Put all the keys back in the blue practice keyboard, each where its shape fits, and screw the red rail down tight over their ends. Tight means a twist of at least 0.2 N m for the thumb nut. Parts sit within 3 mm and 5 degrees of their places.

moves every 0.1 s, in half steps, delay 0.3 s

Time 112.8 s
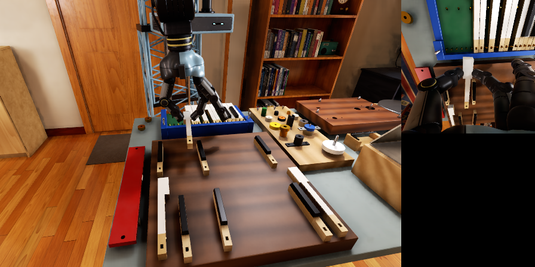C531 R490565391508600501599492509017t500478675i530600674m500518678r470601674e472394442

R484500598503494499500
R486502592503494499500
R486506580
R493514554502498501500
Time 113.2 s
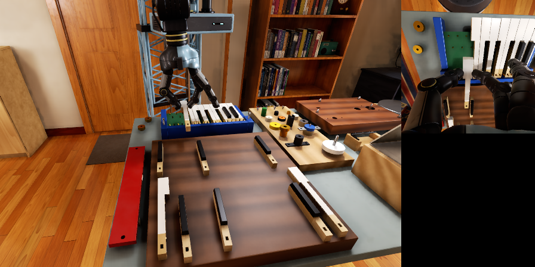C531 R486565415507600502599492514017t500478675i530594677m500518678r470598675e468386450

R496522526
R499520506
hold
hold
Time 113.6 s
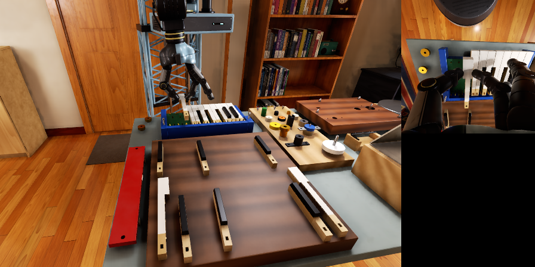C531 R483566429508600502598492516017t500478675i530594677m500518678r470598675e467385451

R500500500
hold
hold
hold
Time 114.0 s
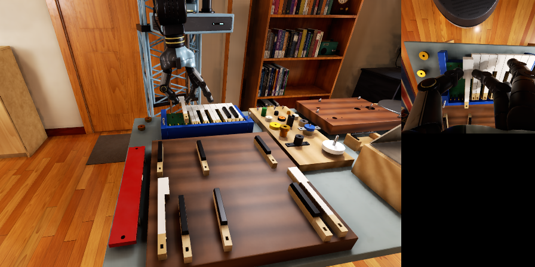C531 R483569430507600503598492516017t500478675i530594677m500518678r470598675e468387449

R499504502500498500500
R499510502
R499514502
R499516502
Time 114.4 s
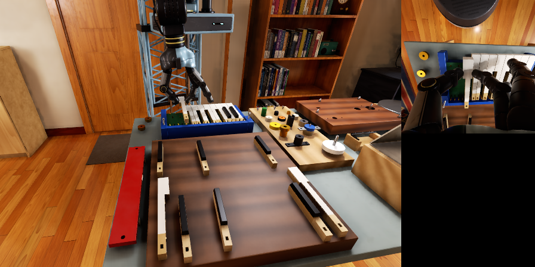C531 R483569430507600503598492517017t500478675i530594677m500518678r470598675e468387449

R500520500
R501522498
R501516498
R502506501499502502500
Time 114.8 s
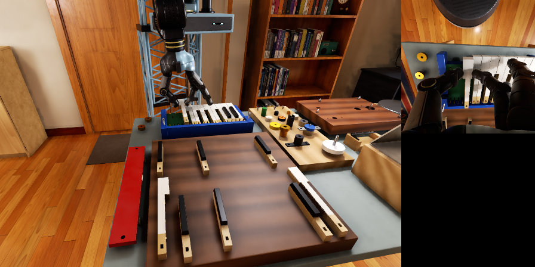C531 R483573430507600503598492517017t500478675i530594677m500518678r470598675e468390446

hold
hold
hold
Rt500509497m500486495r500499500
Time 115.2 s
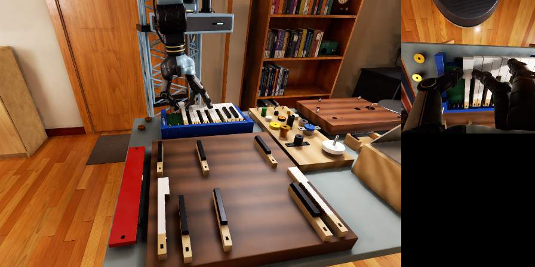C531 R483575430507600503598493516016t500478675i530594677m500518677r470598675e469392444

R501502498t500503499m500495498
Rt500499500m500501500r500501500
Rr500501500
Rm500501500
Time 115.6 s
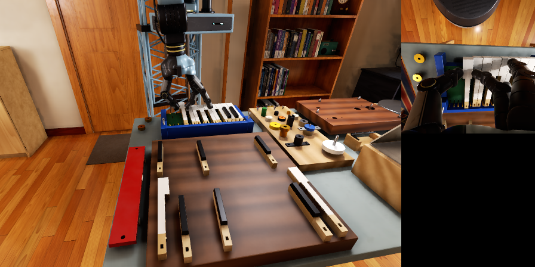C531 R483575430507600503598493516017t500477675i530594677m500518677r470597676e469392444

Rt500500499m500501500
Rt500497500m500504501
Rm500505501
Rt500497500
Rt500499500m500505501
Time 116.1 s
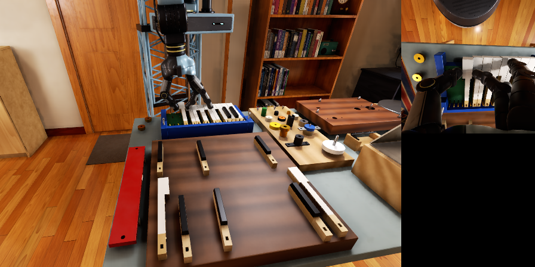C531 R483575430507600503598493516021t500475675i530594677m500519677r470598675e469392444

R500498500t500501500
R500484500m500504501
R504468498i500504498r500503498
R520460475i500517491r500514492
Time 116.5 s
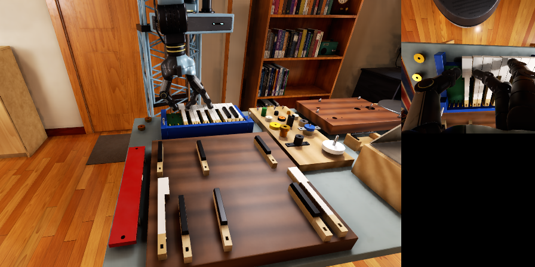C531 R483575430507600503598493516026t500472676i530594677m500522677r470598675e469392444

R540464450t500499500i500523486r500520487
R558480425i500521486r500519487e539498498
R566494416i500514489r500511492e545514483
R569500414i500508493r500507494e545524476
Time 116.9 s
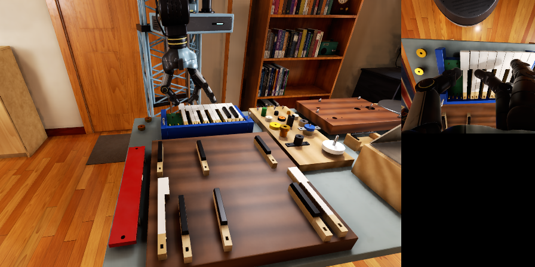C531 R486568426507600503598493516028t500474675i530604672m500525678r470607671e470388448

R569502414i500505496r500504496e542526477
R569500414498500499500e542528477
R569500414r500502498e541530476
R569500411e539532475
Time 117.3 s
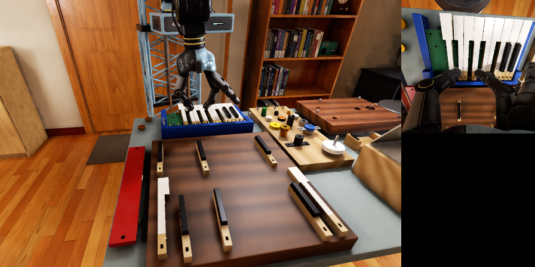C531 R502567406506600503598493516029t500473676i530623658m500525678r470622659e481391445

R568500412r500501499e537536474
R568500412e536538475
R568500412497498498500e536540475
R568502412e537544474
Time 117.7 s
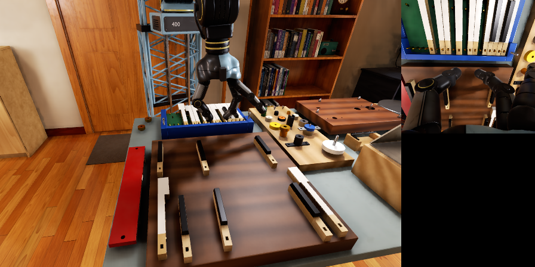C531 R516567388507600503598493516029t500473676i530624657m500525678r470624657e490398439

R569500414
R568500412
R568500412
R568502412
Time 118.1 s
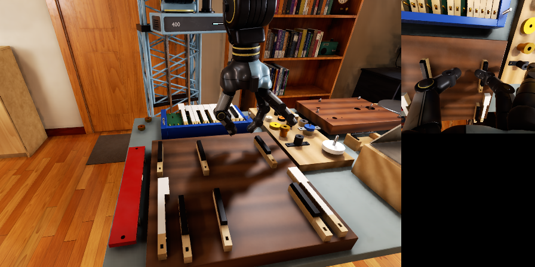C531 R531567369507600503598493517029t500473676i530624657m500525678r470624657e498408434

R569502414497500498500
R566502416
R561504423
R542514446
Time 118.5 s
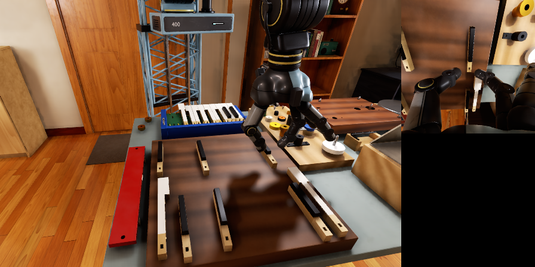C531 R544567353507600503598493517029t500473676i530624657m500525678r470624657e504417429

R521522473
R505514491
R501504498
hold
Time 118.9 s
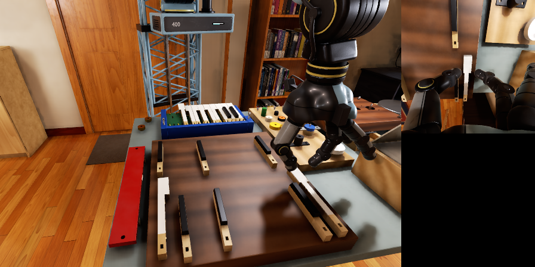C531 R555569339507600502598492517029t500473676i530624657m500525678r470624657e510432424

hold
hold
R500484500
R494468506
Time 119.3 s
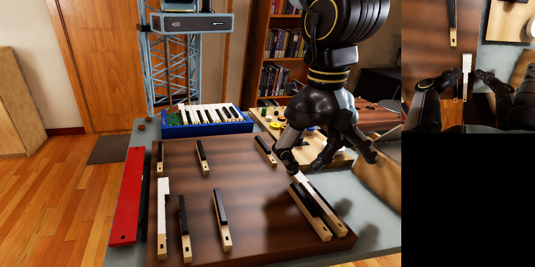C531 R556570338508600501598492517029t500473676i530624657m500525678r470624657e511434423

R473464533
R450476563
R436488581e471420532
R432496588
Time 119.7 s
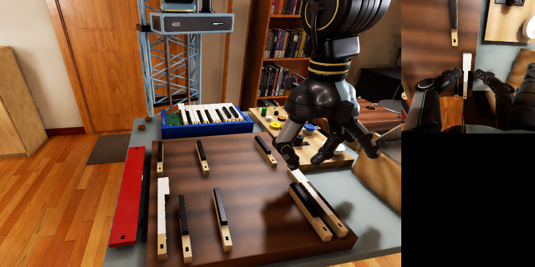C531 R555566339508600501598492517029t500473676i530624657m500525678r470624657e510431424

R432498588
R430498588
R428498587
R432500588
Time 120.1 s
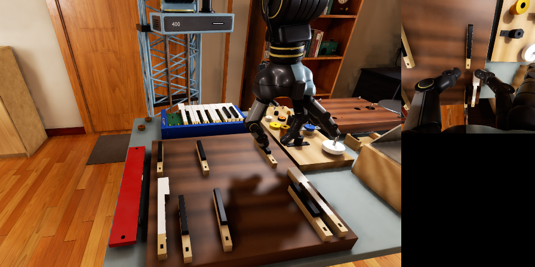C531 R541564356508600501598492517029t500473676i530624657m500525678r470624657e504415430

R431500586
R430500588
R430498588
R432498588
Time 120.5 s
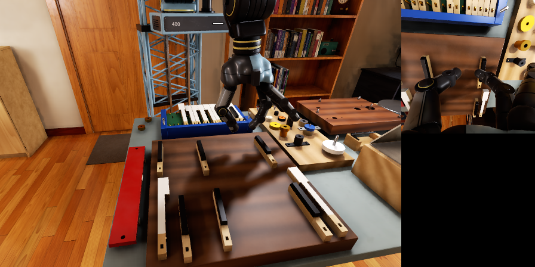C531 R526564375508600500598492517029t500473676i530624657m500525678r470624657e495403437

R432500588
R430500588
R430500588
R432498588
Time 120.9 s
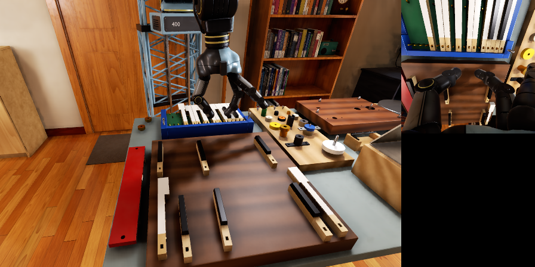C531 R510564396508600501598492517029t500473676i530624657m500525678r470624657e484392444

R432500588
R432500588
R436504581
R445510570
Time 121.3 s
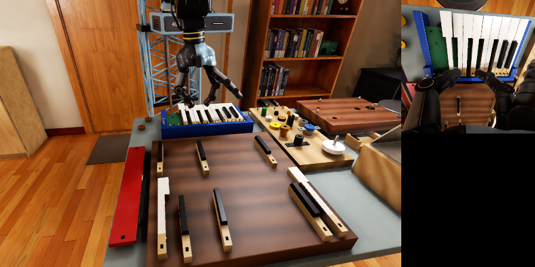C531 R495564415508600501598492517029t500473676i530624657m500525678r470624657e474386450

R466524545
R484532518
R497522505
R500506500
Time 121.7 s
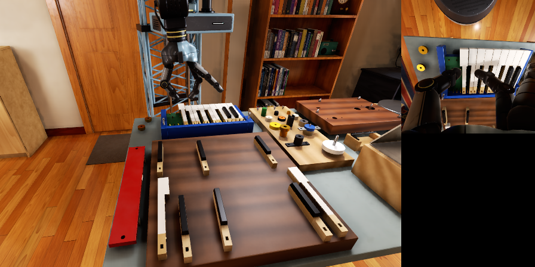C531 R484565429508600501598492517029t500473676i530624657m500525678r470624657e467384452

R500500500
hold
hold
hold
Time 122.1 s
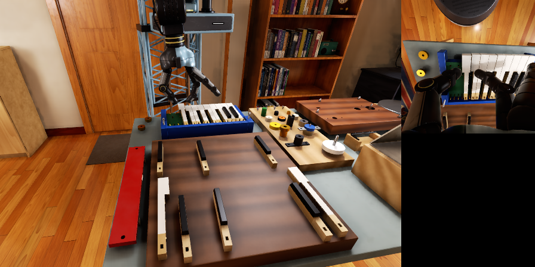C531 R483569430508600501598492517029t500473676i530624657m500525678r470624657e467387449

R497510501
R496522500
R497528501
R500524500
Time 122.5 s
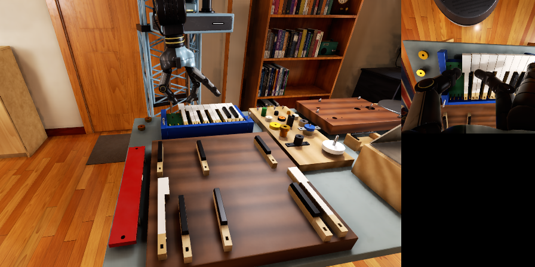C531 R483569430508600501598492517029t500473676i530624657m500525678r470624657e467387449

R504516500
R506506501
R506502501
R506502501
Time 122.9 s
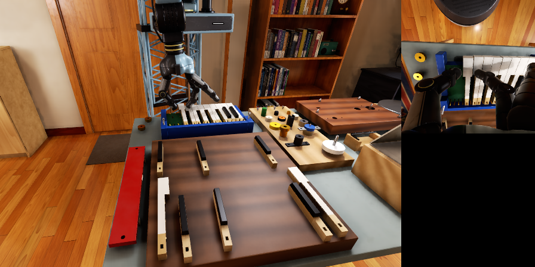C531 R483575430508600502598492517029t500473676i530624657m500525678r470624657e467391444

R504500500
Rm500502501
R498496499m500503501
R496492500
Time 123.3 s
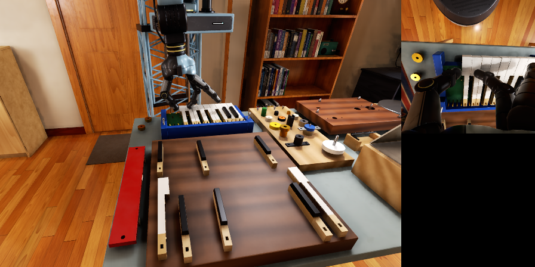C531 R484575430508600501598492517027t500473676i530624657m500523677r470624657e468392444

R496484500m500501500
R497476501
R498474499
R498478499
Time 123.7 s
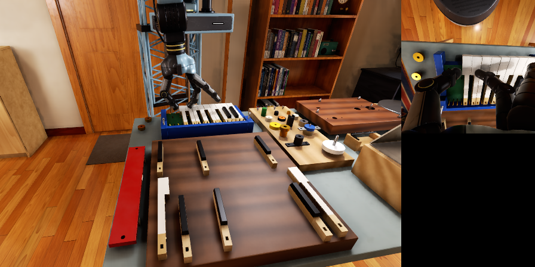C531 R483574430508600501598492517030t500473676i530624657m500526678r470624657e468391444

R498488499
hold
hold
hold
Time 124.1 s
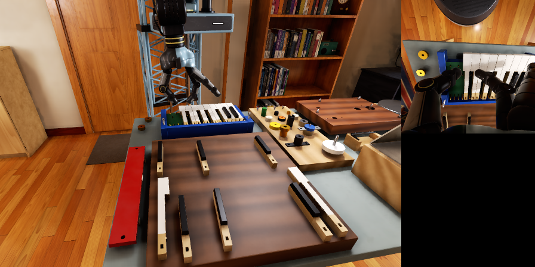C531 R483569430508600501598492517030t500473676i530624657m500526678r470624657e467387449

hold
R506490494
R516484482
R533488457e532498501
R552496434e547510489
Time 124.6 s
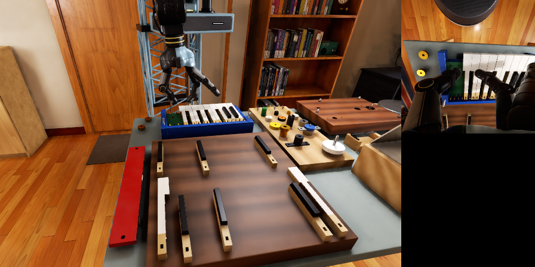C531 R483569430508600501598492517029t500473676i530624657m500526678r470624657e467387449

R565500418e549516481
R566500416
R566500416
R566500416
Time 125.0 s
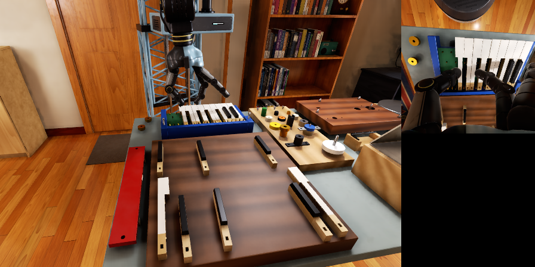C531 R493567417508600502598492517029t500473676i530624657m500526678r470624657e475388448

R567500417
R567500417
R567500414
R566500416
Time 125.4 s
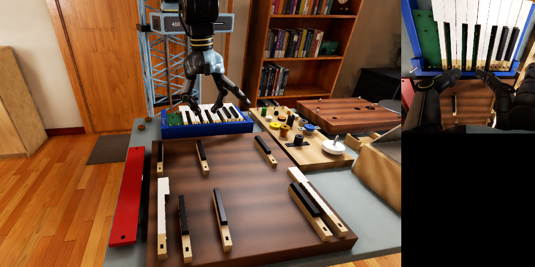C531 R506567401508600502598492517030t500473676i530624657m500526678r470624657e482392444

R566500416
R566500416
R566500416
R567502417e542546477
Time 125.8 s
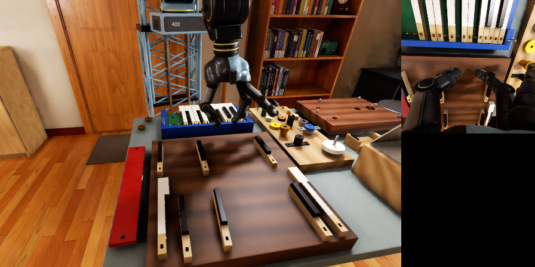C531 R520567383508600502598492517030t500473676i530624657m500526678r470624657e490399439

R566500416
R566500416
R566500416
R567502417
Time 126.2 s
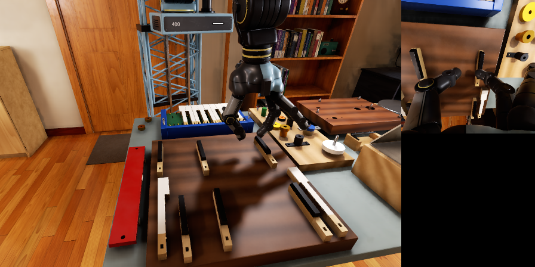C531 R534567365508600502598492517030t500473676i530624657m500526678r470624657e498408433

R564502419
R557504427
R538514450
R523520474
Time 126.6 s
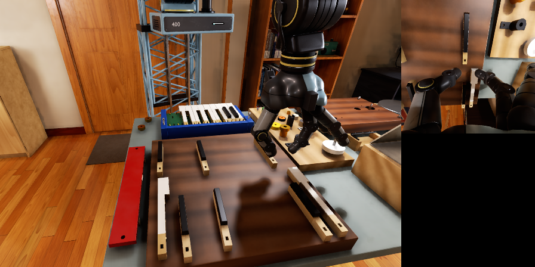C531 R549567347508600502598492517030t500473676i530624657m500526678r470624657e506421428

R508514491
hold
hold
hold
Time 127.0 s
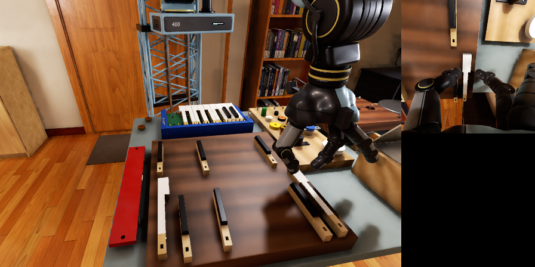C531 R556569338508600502598492517030t500473676i530624657m500526678r470624657e511434423

hold
R499508502
R497514501
R497518501
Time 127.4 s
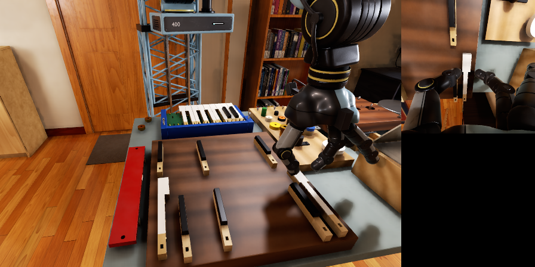C531 R556570338508600501598492517030t500473676i530624657m500526678r470624657e511434423

R498518499
R500522500
R500524500
R500518500
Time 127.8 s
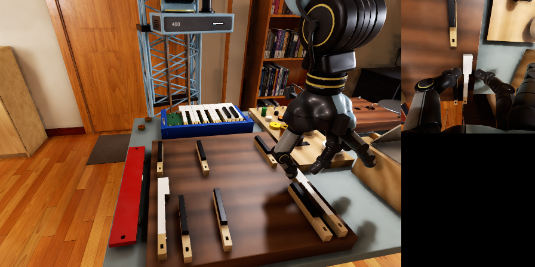C531 R555573338508600501598492517030t500473676i530624657m500526678r470624657e511436422

R500510500
hold
hold
Rt500501501m500498500
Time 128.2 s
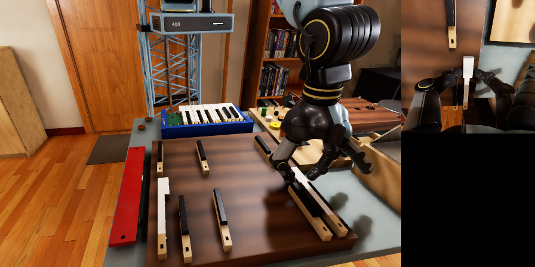C531 R555577338508600501598492517030t500473676i530624657m500526678r470624657e512439422

Rt500504501m500495500
Rt500504500m500495500
Rt500505500m500495500
Rt500506500m500495500
Rt500504499m500494498r500499501
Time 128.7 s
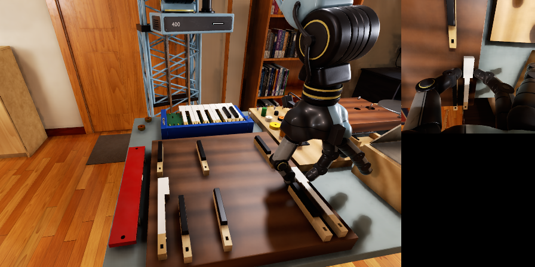C531 R555577338508600501598492517024t500475676i530624657m500522678r470624657e512439422

R500502500t500508497i500495504m500487495r500495504
Rt500512495i500493506m500481492r500493506
R500500500i500492506m500483493r500492506
R500486500i500492506m500482492r500492506
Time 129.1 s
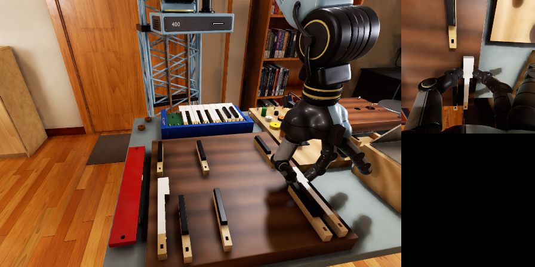C531 R555577338508600501598492517018t500478676i530623658m500519678r470623658e512439422

R499468502t500512495i500492506m500481492r500492506
R492446509i500492505r500492505
R481436523i500492505r500492505
R459452548i500492505r500492505e479422527
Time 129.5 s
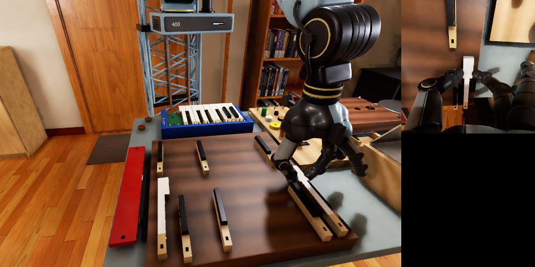C531 R555575338508600501598492517017t500478675i530614665m500518677r470614665e512438422

R438478570i500492505r500492505e471422529
R429496581i500492505r500492504
R428498583i500494503r500491504
R430498584
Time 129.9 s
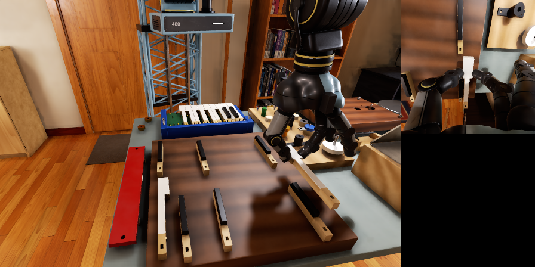C531 R549565345508600501598492517017t500479675i530605671m500518677r470605671e508425426

R428498583503500502500
R428500583i500498501
R429500581
R431498582
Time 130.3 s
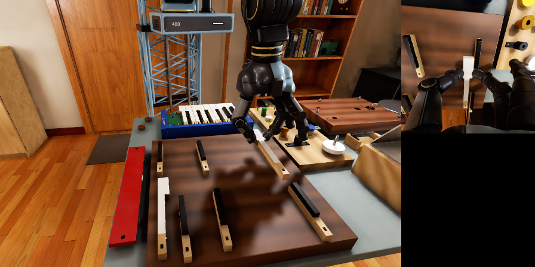C531 R532565365508600501598492517017t500479675i530597675m500518677r470595676e498408434

R428498583503500499500
R428500583
R429500581e465466526
R431498582e467468527
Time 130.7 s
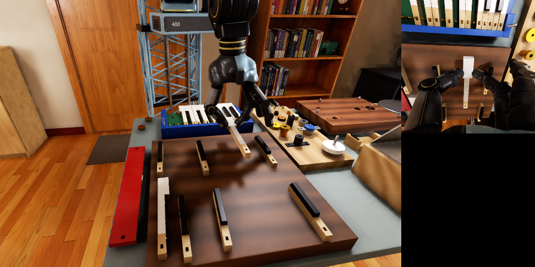C531 R517565383508600501598492517017t500479675i530596676m500518677r470595676e489398439

R430498584
R428500583
R429500581
R431500582503500502500
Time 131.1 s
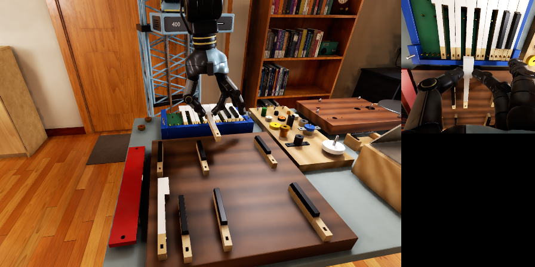C531 R504565398508600502598492517017t500479675i530596676m500518677r470595676e482393443

R431500582
R433502579
R438504570
R459514548
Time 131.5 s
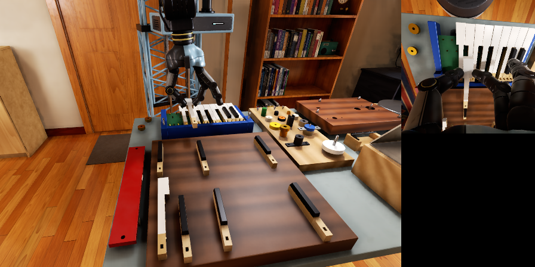C531 R487565418508600503598492517017t500479675i530596676m500518677r470595676e470386450

R481524523
R494520506
R497510501
hold
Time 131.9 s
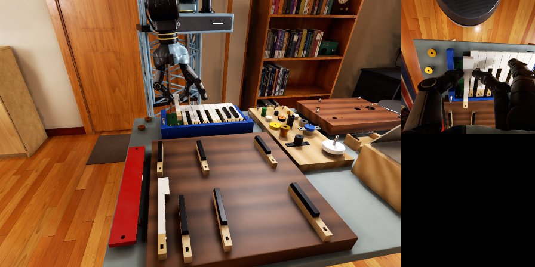C531 R478567428508600503598492517017t500479675i530596676m500518677r470595676e464385451

hold
hold
hold
hold
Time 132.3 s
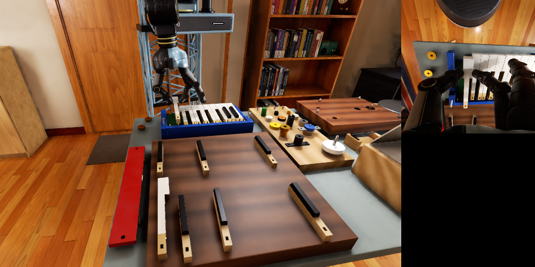C531 R477569428507600503598492517017t500479675i530596676m500518677r470595676e463387449

R500504500
R499508502500498500500
R499514502
R500516500
R500520500
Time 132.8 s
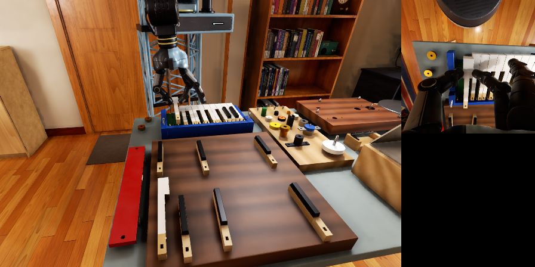C531 R477570429507600503598492517017t500479675i530596676m500518677r470595676e463388448

R500522500
R502516501499502502500
R503506499
R502500501500502500500
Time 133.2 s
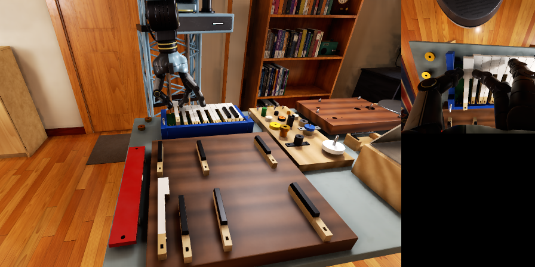C531 R477574429507600503598492518017t500479675i530596676m500518677r470595676e463392445

hold
hold
hold
Rt500509497m500486495
